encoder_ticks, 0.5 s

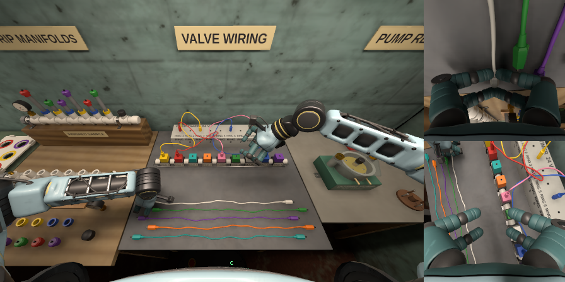R joints 78 65 -79 121 99 -60 67, 439 -115 191, 15 56 -81, 97 -26 0, 37, tips 19 -27 112, 19 27 111, -19 27 111, -19 -26 111. L joints 61 59 -98 129 48 -94 66, 325 259 -2, 6 35 -94, -98 18 0, 1, tips 18 9 106, 19 -8 106, -19 -5 109, -19 5 109. Torso joints 693. Base. Head 0 49. Camera 130 -1 590, 66 0 -75, 0 -100 0
2934,2788,1154,3425,3177,1369,2809,37,19,-27,112,19,27,111,-19,27,111,-19,-26,111,2744,2721,933,3515,2597,982,2799,1,18,9,106,19,-8,106,-19,-5,109,-19,5,109,693,0,0,2048,2047,2602

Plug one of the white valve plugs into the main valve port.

2882,2821,1165,3439,3234,1449,2725,39,19,-28,112,19,28,112,-19,27,112,-19,-27,112,2773,2749,971,3564,2651,953,2791,0,18,-3,97,19,10,90,-19,17,86,-19,-16,87,693,0,0,2048,2047,2602
